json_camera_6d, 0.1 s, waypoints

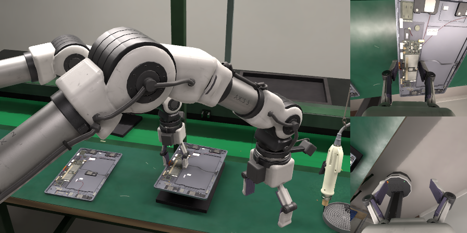R 185 188 828, 1 87 49, 50 42 -76, 96. L 2 145 1264, 11 88 46, 93 7 -35, 49. Camera 1574, -2 -87 -49
{"right": {"position": [0.185, 0.188, 0.828], "rotation": [0.865, -0.257, 0.431, 0.502, 0.420, -0.756], "gripper": 0.096}, "left": {"position": [0.002, 0.145, 1.264], "rotation": [0.340, -0.468, 0.816, 0.934, 0.069, -0.350], "gripper": 0.049}}

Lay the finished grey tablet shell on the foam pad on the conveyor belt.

{"right": {"position": [0.185, 0.188, 0.827], "rotation": [0.865, -0.259, 0.430, 0.502, 0.420, -0.756], "gripper": 0.096}, "left": {"position": [-0.061, 0.149, 1.256], "rotation": [0.233, -0.483, 0.844, 0.966, 0.014, -0.258], "gripper": 0.039}}
